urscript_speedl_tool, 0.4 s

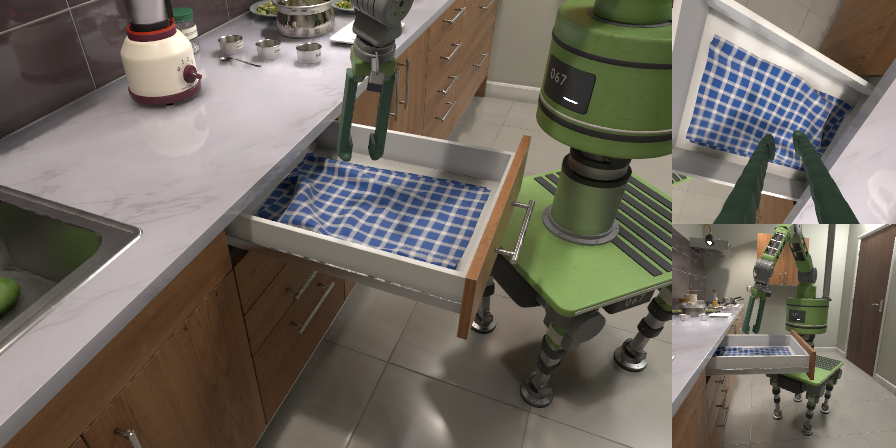R 28 521 922, -10 96 25, -99 -7 -14, 36. Camera 1440, -2 61 79, 100 4 0

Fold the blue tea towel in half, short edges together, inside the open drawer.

speedl(in_tool([0.018, 0.055, 0.032, -0.18, -0.33, -0.56]), a=5)
rq_move(195)
